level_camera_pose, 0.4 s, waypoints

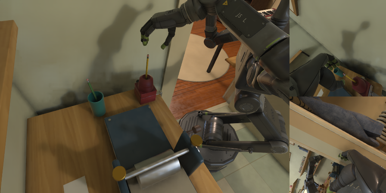R 316 300 859, 2 -17 -98, -100 9 -3, 96, tips 15 -12 123, 21 106 124, 4 106 125, -13 107 122, -28 104 102. L 55 314 525, -22 98 3, 95 22 -22, 48, tips 15 -16 124, 21 -78 125, 4 -78 125, -13 -78 122, -27 -81 110. Camera 615, 4 76 65, 100 -6 0
R579575465502483402400509497096t500500500i500500500m500500500r500500500l500500500 L514578381478598503595522478048t500500500i500500500m500500500r500500500l500500500

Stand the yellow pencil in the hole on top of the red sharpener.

R580575464502483402400508497096 L524570379468594505592533478047
